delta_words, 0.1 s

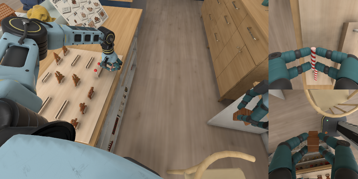R 330 336 146, -1 100 0, -45 0 -89, 20, tips 19 -18 131, 19 18 131, -19 18 130, -19 -19 131. L -135 554 535, 0 100 1, -98 0 22, 6, tips 19 11 109, 19 -11 109, -19 -11 109, -19 11 109. Base. Head 27 55. Camera 580, 0 82 57, 100 0 0

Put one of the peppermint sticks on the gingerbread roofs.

R right 0 close 15t500511496i500481492m500482492r500518493 L up 53 near 1 tipaway 0 close 6t500498500i500504498m500504498r500496498 B500500500 E499500
